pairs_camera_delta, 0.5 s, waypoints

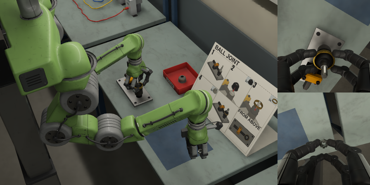R 207 217 1379, 8 74 67, 18 65 -74, 11, tips 19 -13 146, 18 14 146, -18 5 145, -18 -5 145. L -2 -27 1805, 8 74 67, -64 56 -53, 29, tips 19 23 130, 18 -21 130, -18 -21 130, -18 22 130. Base. Camera 1260, -8 -74 -67

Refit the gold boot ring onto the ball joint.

R: position x=+1 y=+0 z=+0 grip=-11 thumb thumb_x=+0 thumb_y=+15 thumb_z=-7 index index_x=-1 index_y=-24 index_z=-12 middle middle_x=+0 middle_y=-22 middle_z=-12 ring ring_x=+0 ring_y=+20 ring_z=-12 | L: position x=+0 y=+4 z=+4 rotation rx=-0.3 ry=-0.4 rz=-0.2 grip=-16 thumb thumb_x=+0 thumb_y=-8 thumb_z=-3 index index_x=+0 index_y=+14 index_z=-6 middle middle_x=+0 middle_y=+14 middle_z=-7 ring ring_x=+0 ring_y=-17 ring_z=-8 | base forward=+1 left=+0 turn_left=+0.0
